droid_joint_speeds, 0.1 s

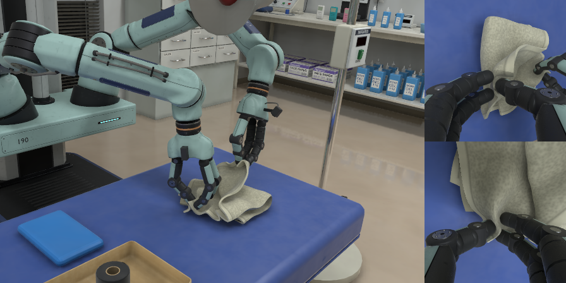R joints 4 70 43 66 -89 80 1, 741 -11 37, 13 6 -99, 89 43 14, 0, tips 0 -10 174, 15 16 175, -15 11 177. L joints 15 52 27 70 -41 66 89, 749 162 103, 11 -37 -92, 6 -92 38, 1, tips 0 11 174, 15 -11 176, -15 -13 177. Torso joints 153. Camera 1395 -732 569, -60 71 -36, 74 66 7

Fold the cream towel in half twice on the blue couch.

[0.10, -0.32, 0.04, 0.40, -0.11, -0.29, -0.42, 1.00, 0.000, 0.000, 0.000, 0.000, 0.000, 0.000, 0.000, 0.000, 0.000, -0.06, -0.08, -0.05, 0.00, -0.33, -0.01, -0.72, 1.00, 0.000, 0.000, 0.000, 0.000, 0.000, 0.000, 0.000, 0.000, 0.000, 0.001]
